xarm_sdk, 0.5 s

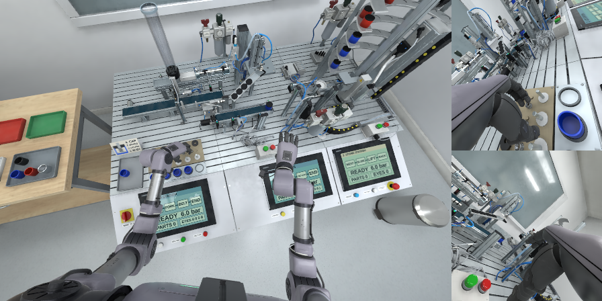R 524 -217 211, 56 -21 -80, 82 -2 57, 96, tips 15 -12 123, 26 105 124, 5 106 125, -16 106 122, -40 102 103. L 473 262 70, 3 -1 -100, -83 56 -3, 48, tips 15 -15 124, 23 -78 125, 5 -79 125, -11 -40 66, -27 -37 60. Base. Camera 216 6 886, 36 4 -93, 11 -99 0
right.set_servo_cartesian([523.6, -217.1, 210.7, 144.4, 9.3, 82.2])
right.set_gripper_position(850)
right.move_thumb(15.0, -12.0, 123.1)
right.move_index(25.9, 105.4, 124.4)
right.move_middle(5.0, 106.2, 125.3)
right.move_ring(-16.1, 106.2, 121.7)
right.move_little(-39.7, 102.0, 103.2)
left.set_servo_cartesian([472.6, 262.0, 70.3, -178.3, 0.4, -124.1])
left.set_gripper_position(429)
left.move_thumb(15.4, -15.1, 124.1)
left.move_index(23.3, -78.4, 125.2)
left.move_middle(5.0, -78.9, 124.9)
left.move_ring(-11.3, -40.0, 65.7)
left.move_little(-27.0, -37.4, 59.5)
base.move(0.0, 0.0, 0.0)

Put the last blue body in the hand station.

right.set_servo_cartesian([523.3, -216.7, 210.5, 144.4, 9.3, 82.2])
left.set_servo_cartesian([430.4, 376.0, 70.2, -178.5, 0.3, -121.2])
left.set_gripper_position(438)
left.move_thumb(15.5, -14.2, 124.1)
left.move_index(23.5, -78.8, 125.2)
left.move_middle(5.0, -79.4, 124.8)
left.move_ring(-11.4, -40.3, 65.6)
left.move_little(-27.2, -37.1, 59.5)
base.move(-0.1, 0.2, 0.0)
